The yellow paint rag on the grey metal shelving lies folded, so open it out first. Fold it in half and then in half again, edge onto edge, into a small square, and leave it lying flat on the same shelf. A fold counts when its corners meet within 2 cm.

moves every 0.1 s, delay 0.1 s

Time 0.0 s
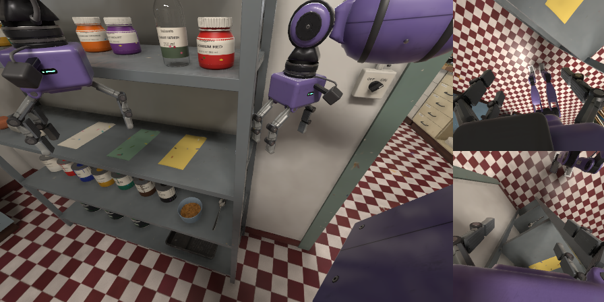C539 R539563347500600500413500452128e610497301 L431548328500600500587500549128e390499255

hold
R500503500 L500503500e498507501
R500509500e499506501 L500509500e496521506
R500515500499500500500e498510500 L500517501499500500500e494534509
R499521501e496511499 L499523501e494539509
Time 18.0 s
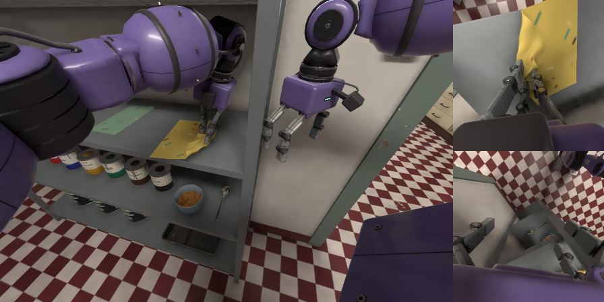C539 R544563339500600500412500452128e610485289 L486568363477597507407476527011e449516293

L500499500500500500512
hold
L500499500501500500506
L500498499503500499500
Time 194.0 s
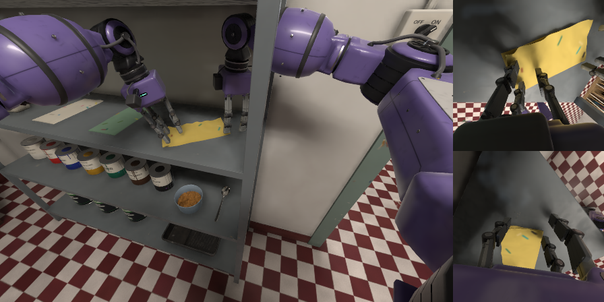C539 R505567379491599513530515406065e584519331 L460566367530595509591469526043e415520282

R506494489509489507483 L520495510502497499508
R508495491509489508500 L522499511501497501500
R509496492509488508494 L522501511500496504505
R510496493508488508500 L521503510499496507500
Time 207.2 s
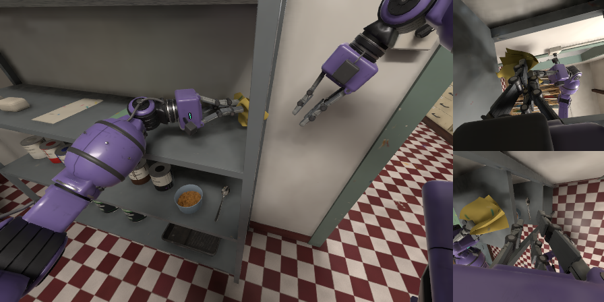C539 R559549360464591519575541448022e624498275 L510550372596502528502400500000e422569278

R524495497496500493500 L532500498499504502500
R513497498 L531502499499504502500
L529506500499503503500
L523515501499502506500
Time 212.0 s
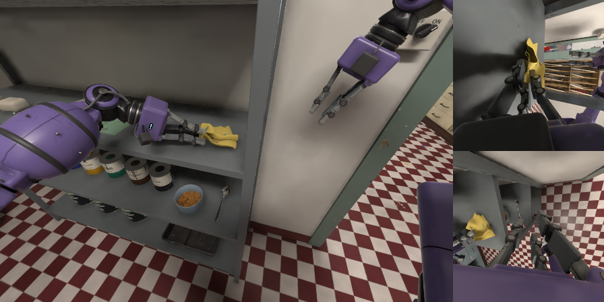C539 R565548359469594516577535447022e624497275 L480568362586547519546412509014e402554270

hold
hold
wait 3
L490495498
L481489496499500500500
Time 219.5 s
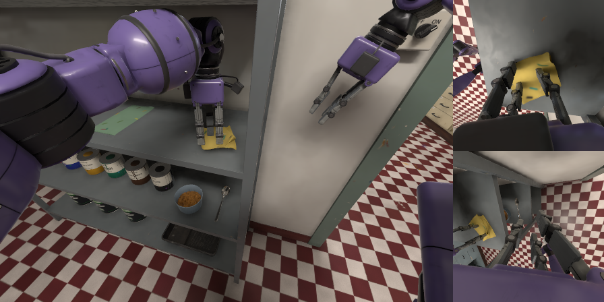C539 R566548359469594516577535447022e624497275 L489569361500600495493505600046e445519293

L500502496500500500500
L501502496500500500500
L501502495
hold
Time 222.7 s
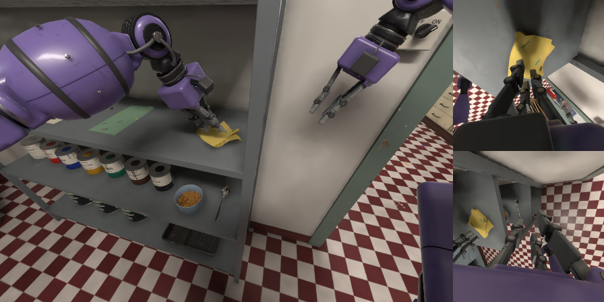C539 R566548359469594516577535447022e624497275 L490559360544586527536456582009e412531281

L497498500508515500500
L498499500507515503500
L499500500507515505500
L500501500508515505500
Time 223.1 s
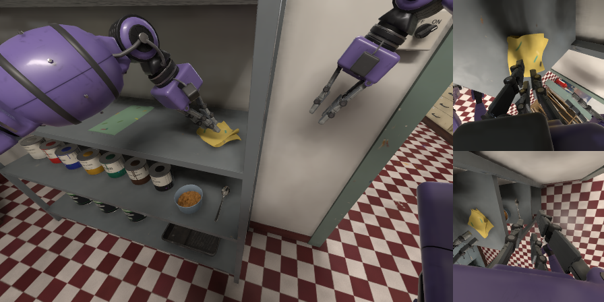C539 R566548359469594516577535447022e624497275 L489559360548584526554448566009e411533280

L499501501508514506500
L499501501507514506500
L500501501507515506500
L500501500508515506500
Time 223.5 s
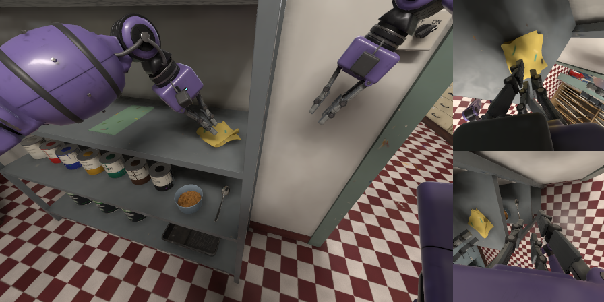C539 R566548359469594516577535447022e624497275 L489559361547585526572447545009e412533281

L499501501507514506500
L499502501505514507500
L501505502502513509500
L504510503498510512500
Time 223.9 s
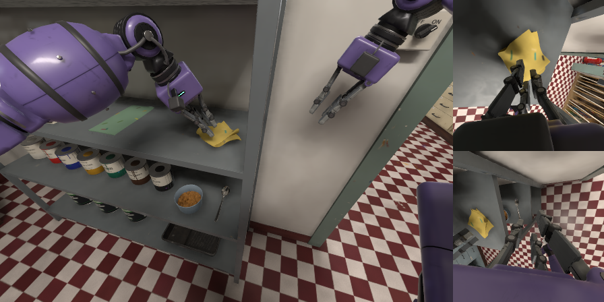C539 R566548359469594516577534447022e624497275 L488560361543587523585452523009e415531283

L505512504495508514500
L505512503493507514500
L504511503492505514500
L503509502492502512500
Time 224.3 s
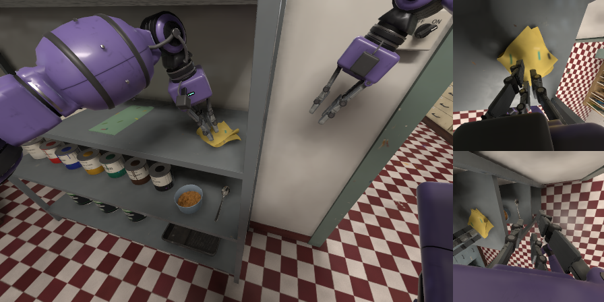C539 R565548359469594516577534447022e624497275 L490565362528596511595471515009e429526289

L502507501493500510500
hold
hold
hold
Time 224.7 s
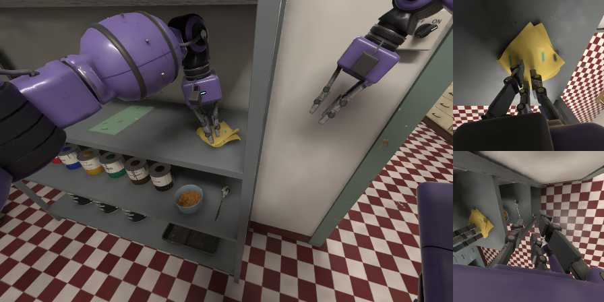C539 R566548359469594516577534447022e624497275 L491567363517599503597483516009e436523291

hold
R495513503502500502500
R488526506504499505500
R483536508505499507500 L500501501
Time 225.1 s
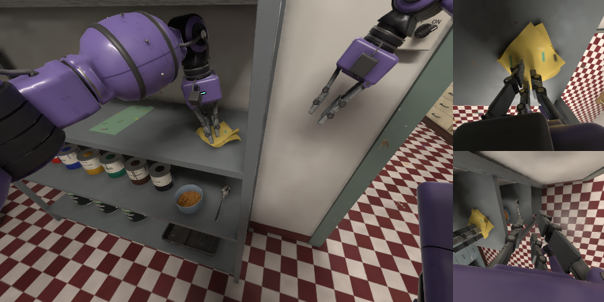C539 R564552360467593518577537448022e624497275 L491567363517599503597483516009e436523291

R481541509506499508500
R480543509507499509500
R480543508507499510500
R480544508507499510500
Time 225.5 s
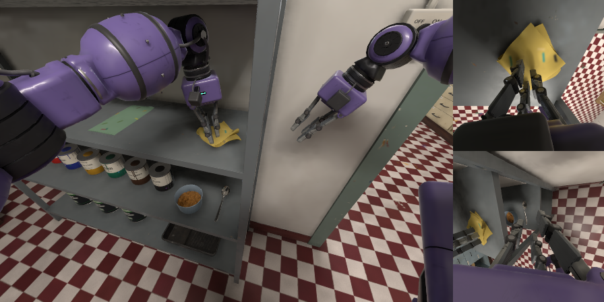C539 R556570364456586525572551453022e625500278 L491568363517599503597483516009e436523291

R480544508508499509500
R480543508508500509500 L500500500
R481540507507500509500
R483534506506499508500
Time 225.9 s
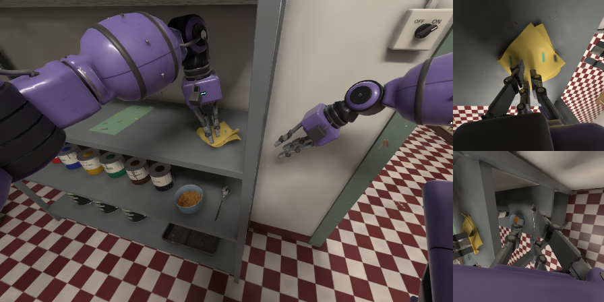C539 R547589367444576533564565460022e624505285 L491568363517599503597483516009e436523291

R488526505505500506500
R494514502503500503500
hold
R500500500
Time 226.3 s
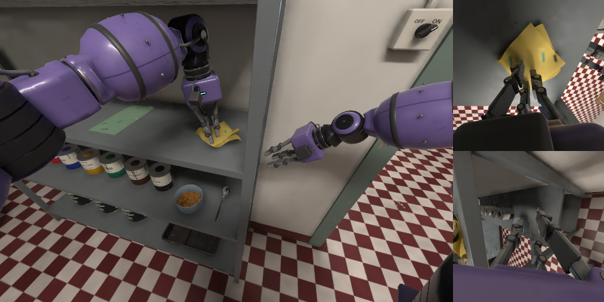C539 R542598369438569537560572464022e623509289 L491568363517599503597483516009e436523291

hold
L500500500500500500505
R504499501 L500497499501496498500
R508498501 L499495498501492495503
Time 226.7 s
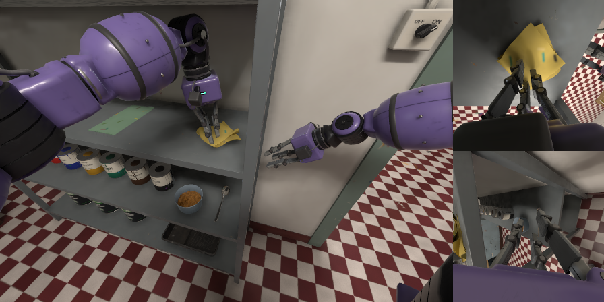C539 R543598369438569537560572464022e623509289 L491567363518598504597482518009e435523291

R511498501 L498495497502489493500
R511499501e506506491 L499497496503488492500
R510498502e505507493 L499498496503487492500
R510498501e504503493 L499499496502487491500
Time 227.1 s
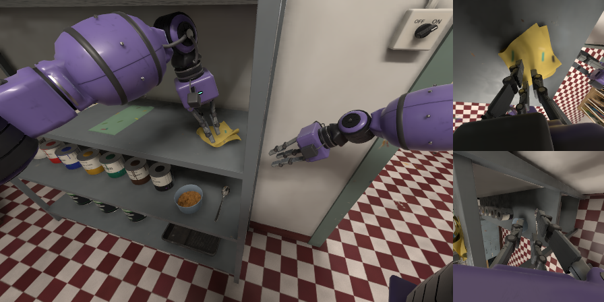C539 R548597370438569537560572464022e625511286 L491566361527596512589471534012e425526288

R511499501 L498499497503488491500
R510499502 L497501498504488491500
R506499501 L498502498504489491500
L499504499504492492503
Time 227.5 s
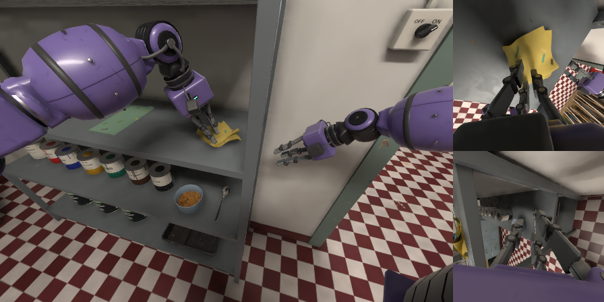C539 R552596370438569537560572464022e626512284 L490566360536590523577457547012e415531283

L499505500502496496500
L499506500
L501505500500500500500
L500504500
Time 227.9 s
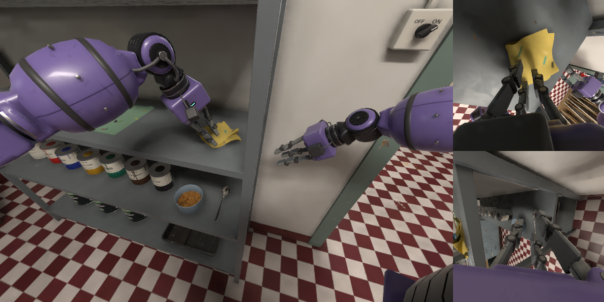C539 R552596370438569537560572464022e626512283 L489568360539588527573453549015e413534281

L500503500
hold
R500500501 L500502500
hold
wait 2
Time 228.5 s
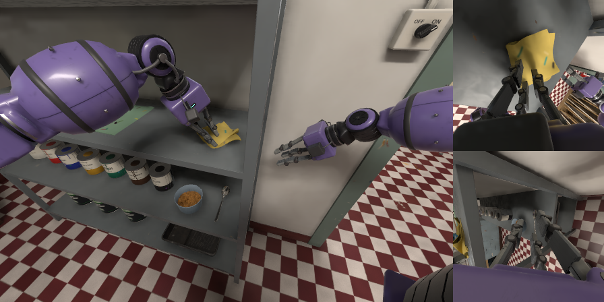C539 R552596370438569537560572464022e626512284 L489568360539588527573453549014e413534281

hold
L503502503500507499500
L506502505500513498500
L507502506500515498500
L507502506501516499500
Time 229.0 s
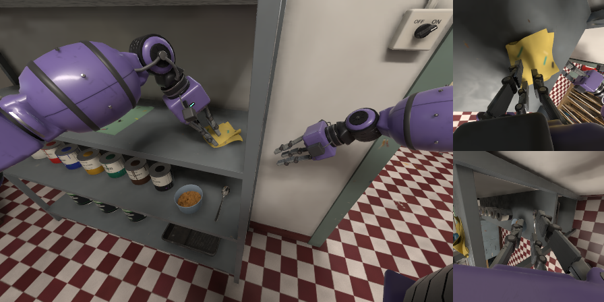C539 R552596370438569537560572464022e626512284 L491568362544587521579451537014e416535283

L507502506501516499500
L508502505500516498500
L509502505500515498500
L511502505500515498500
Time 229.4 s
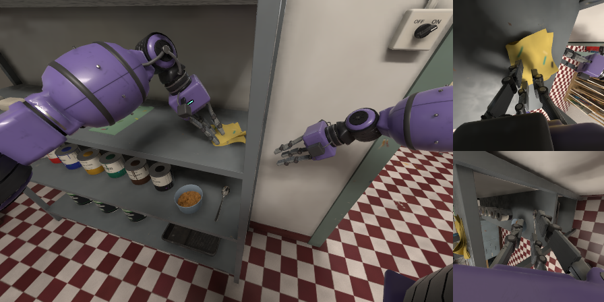C539 R552596370438570537560572464022e626512284 L494568364550586510584449518014e423536287

L514502504500514498500
L516502503501513498500
L517502503501512498500
L518502503500512498500
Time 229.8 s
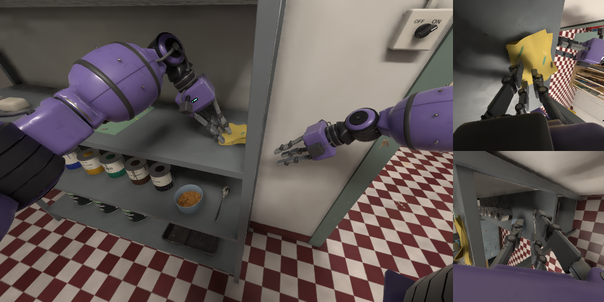C539 R552596370438570537560572464022e626512284 L501568366554584501584446500014e433535291

L518502502500511498500
L516502502500510499500
L509502501500506499500
L504502500
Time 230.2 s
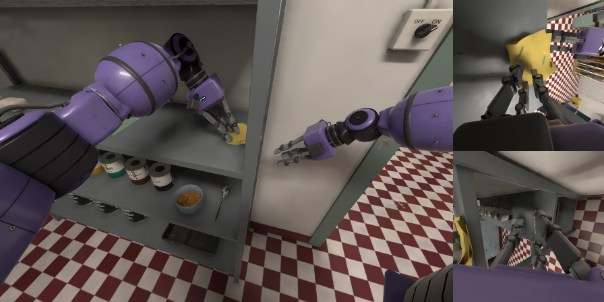C539 R552596370438569537560572464022e626512284 L507568366555583493582444489014e443533294

hold
hold
R501511498e502507500 L507502499
R502521496e502514502 L512502498
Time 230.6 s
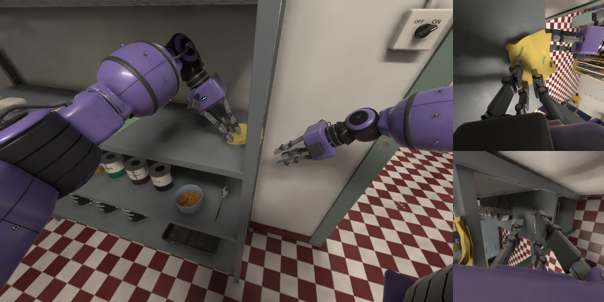C539 R552598370438570537560572464022e627513284 L508568366556583493582444489014e443534294

R502524496 L514502497
R502524496 L513502497499500499500
R502523496 L513502497
R502521496e501512502 L512502497
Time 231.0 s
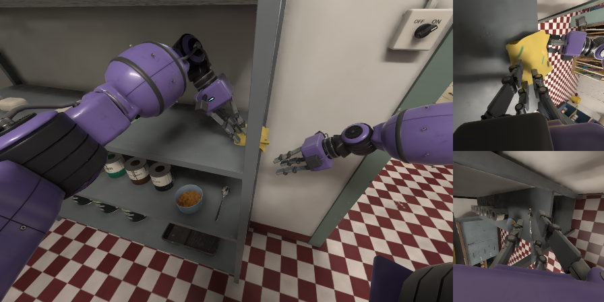C539 R553609368438569537560572464022e627518286 L513568365556582493582443489014e445534294

R502513497 L509502498
R501504499
L501502499500501499500
hold
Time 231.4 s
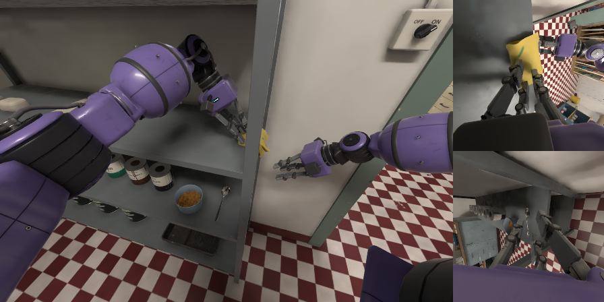C539 R553612367438569537560572464022e627520286 L515568364557582492581443489014e445534294

L500502500500500500500
hold
hold
L506502498500501500500
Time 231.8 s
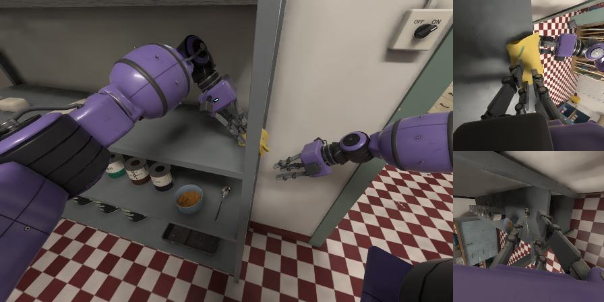C539 R553612367438569537560572464022e627520286 L515568364557582493581443488014e445535294

L511502497500502500500
L513502497500503500500
L513502497499503500500
L513502496499502500500
